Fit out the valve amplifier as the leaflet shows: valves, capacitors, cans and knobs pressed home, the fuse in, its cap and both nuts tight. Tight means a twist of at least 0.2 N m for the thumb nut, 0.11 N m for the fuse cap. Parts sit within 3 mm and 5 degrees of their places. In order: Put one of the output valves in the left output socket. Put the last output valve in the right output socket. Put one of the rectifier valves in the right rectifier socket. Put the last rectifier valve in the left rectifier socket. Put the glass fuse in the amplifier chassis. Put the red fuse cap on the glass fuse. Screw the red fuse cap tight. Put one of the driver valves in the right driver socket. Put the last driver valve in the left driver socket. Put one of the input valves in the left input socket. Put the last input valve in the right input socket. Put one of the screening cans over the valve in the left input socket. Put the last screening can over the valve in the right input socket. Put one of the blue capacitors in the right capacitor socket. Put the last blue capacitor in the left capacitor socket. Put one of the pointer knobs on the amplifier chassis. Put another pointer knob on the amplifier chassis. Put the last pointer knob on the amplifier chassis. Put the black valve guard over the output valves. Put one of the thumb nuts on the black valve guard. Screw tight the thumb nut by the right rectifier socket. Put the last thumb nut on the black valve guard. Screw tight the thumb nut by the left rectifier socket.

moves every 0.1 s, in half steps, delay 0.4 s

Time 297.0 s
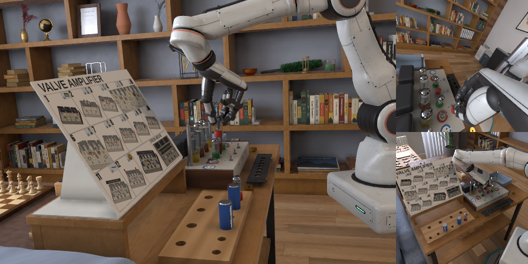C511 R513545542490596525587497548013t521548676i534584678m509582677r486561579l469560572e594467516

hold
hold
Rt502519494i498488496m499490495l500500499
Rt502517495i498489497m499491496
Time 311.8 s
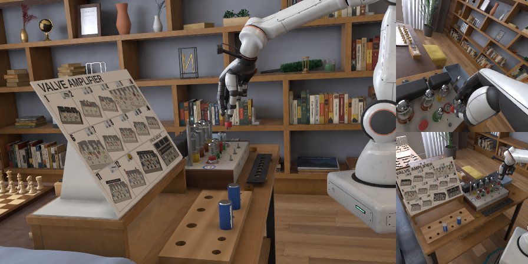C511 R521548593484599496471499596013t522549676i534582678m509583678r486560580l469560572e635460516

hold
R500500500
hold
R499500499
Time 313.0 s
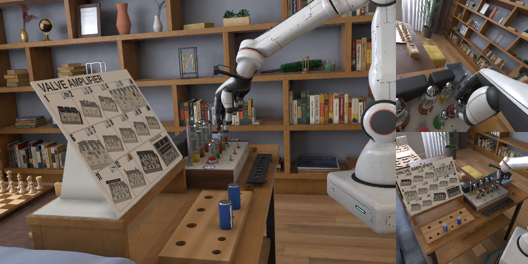C511 R518561595483599502471493595013t522549676i534582678m509583678r486560580l469560572e628460520

hold
hold
R503500500500502500500
R504502501500504500500t504528490i496485494r499502500
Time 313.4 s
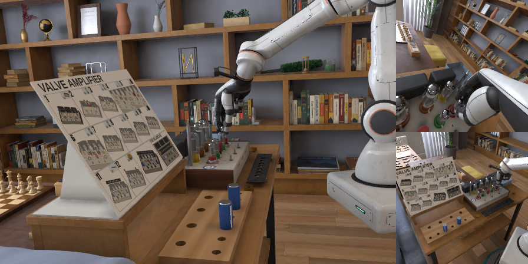C511 R518562595484599502470493595013t522549676i534582678m509583678r486560580l469560572e627460520

R503502500
R501504499
R501504499501500499500
R500506500
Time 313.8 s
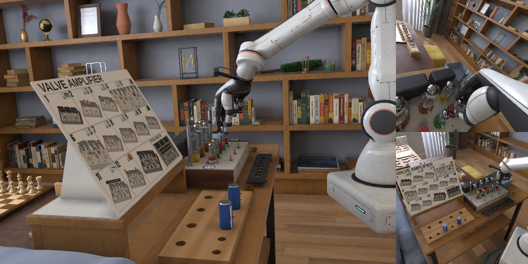C511 R518562595483599502471493596013t522549676i534582678m509583678r486560579l469560572e627460520

R500508500
R503510500
R503512500
R500512500
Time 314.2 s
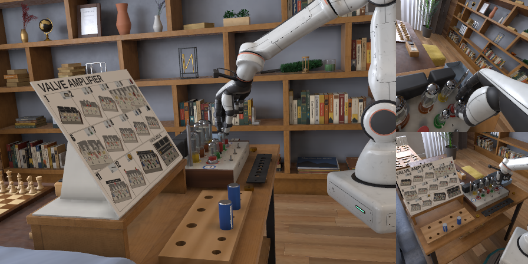C511 R518563595484599503472493596013t521549676i534582678m508583678r485561580l469560572e627460521

hold
R503508500
R503508500
hold
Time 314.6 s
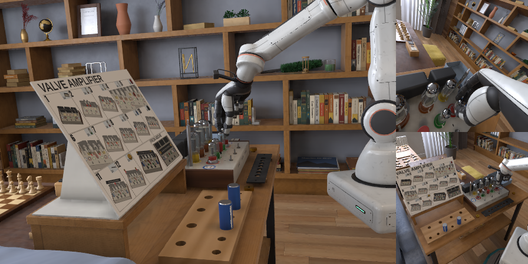C511 R518564595484599503472493596013t521549676i534582678m508583678r485561580l469560572e626460521

hold
R501510499
R501514499
R503518500
R503520500
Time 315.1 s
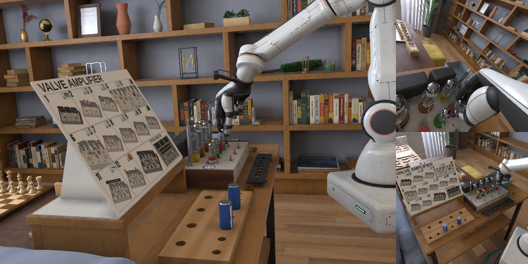C511 R518564595484599503472493596013t521549676i534582678m508583678r485561580l469560572e626460521

R503518500
R503520500
R503522500
R503526500t504529489
hold
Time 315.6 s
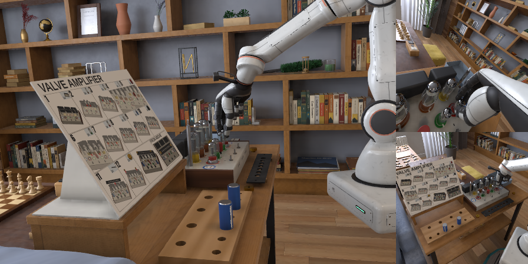C511 R518565595484599503472493596012t521549676i534582678m508583677r485561580l469560572e626460521

hold
hold
R503518500
R503512500
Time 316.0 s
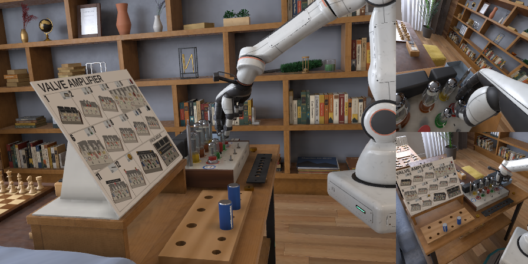C511 R518566595483599503471492596012t521548676i533582678m508582677r485561580l469560572e625460521

R503508500
R503504500
R503500500
R501496501
hold
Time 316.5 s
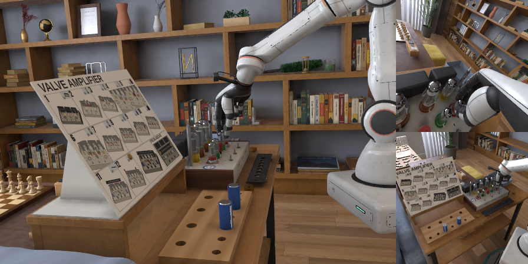C511 R518565595484599503472493596012t521548676i533582678m508583677r485561580l469560572e626460521

hold
R503498500t503522493i498489497m500490496
Rt501507498i499496499m500497499
R501500501t500499500i500500499m500501500
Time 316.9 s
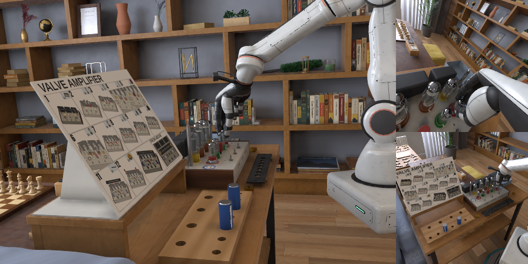C511 R518565595484599503472493596013t521548676i533582678m508583677r485561580l469560572e626460521

Rt500499500i500501500
Rt500499500i500502500m500502500
R501500499t500498500i499502500m500503500
Rt500495500i499507500m500507500r500499502l500499502
Rt500495500i500507500r500500505
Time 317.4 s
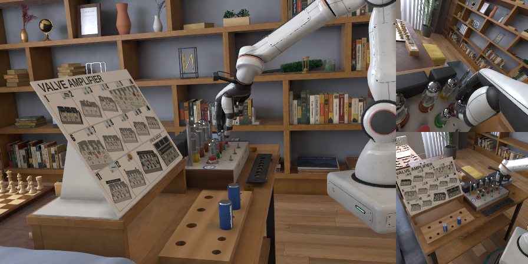C511 R518565595484599503472493596016t521546676i534583678m508584678r485561580l469560572e626460521

Rt500498500r500499506l501497507
Rr501495506l501498504
Rt501501500r501496506l501498507
R499500499i500499500r500498506l501499506
Rr500501505l501499505
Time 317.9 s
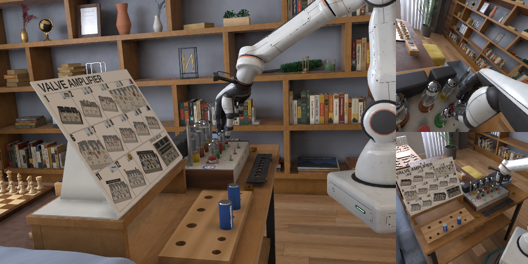C511 R518565595484599503472493596027t521542676i533590678m508590678r485561582l468559574e626460521

Rr500500503
Rl500500501
hold
R503488500
